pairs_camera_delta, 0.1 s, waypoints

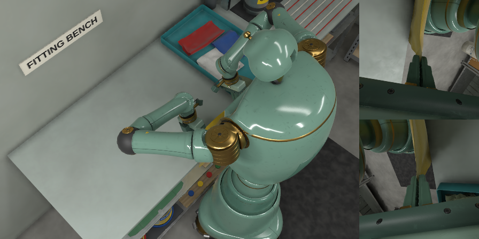R 257 -79 1678, 30 71 64, -65 -33 68, 2. L 76 80 1586, 30 71 64, 65 34 -68, 2. Base. Camera 2330, 1 -49 -87

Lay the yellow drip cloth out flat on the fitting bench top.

R: position x=-41 y=-18 z=+43 rotation rx=-0.3 ry=+0.5 rz=+0.1 grip=+2 | L: position x=-40 y=-19 z=+43 rotation rx=-0.4 ry=+0.8 rz=-0.3 grip=+2 | base forward=+0 left=+0 turn_left=+0.0
